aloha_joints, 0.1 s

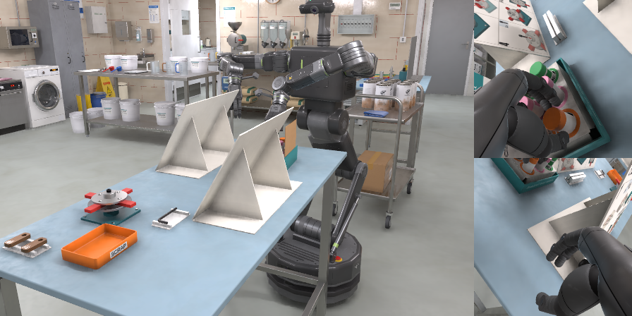R joints 83 80 -88 134 -106 52 -161, 359 -233 991, 0 0 -100, 78 63 0, 45, tips 15 17 124, 24 78 125, 6 77 125, -10 40 66, -22 39 60. L joints 104 18 -118 104 59 -75 113, 494 60 950, 0 0 -100, -95 -32 0, 36, tips 15 -21 124, 23 -72 125, 6 -74 125, -10 -41 62, -22 -40 56. Torso joints 332. Base. Camera 1825 1023 1380, -72 -62 -30, -65 76 -1
[1.809, 0.319, -2.055, 1.809, 1.032, -1.313, 1.968, 0.38, 0.015, -0.021, 0.124, 0.023, -0.072, 0.125, 0.006, -0.074, 0.125, -0.010, -0.041, 0.062, -0.022, -0.040, 0.056, 1.452, 1.393, -1.529, 2.333, -1.853, 0.899, -2.801, 0.47, 0.015, 0.017, 0.124, 0.024, 0.078, 0.125, 0.006, 0.077, 0.125, -0.010, 0.040, 0.066, -0.022, 0.039, 0.060, 0.332, 0.000, 0.000, 0.000]

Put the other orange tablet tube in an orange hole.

[1.826, 0.325, -2.041, 1.815, 1.050, -1.323, 1.954, 0.37, 0.015, -0.021, 0.124, 0.023, -0.072, 0.125, 0.006, -0.073, 0.125, -0.010, -0.041, 0.064, -0.022, -0.040, 0.057, 1.452, 1.393, -1.529, 2.333, -1.853, 0.899, -2.801, 0.48, 0.015, 0.017, 0.124, 0.024, 0.078, 0.125, 0.006, 0.078, 0.125, -0.010, 0.040, 0.066, -0.021, 0.039, 0.060, 0.332, 0.000, 0.000, 0.000]
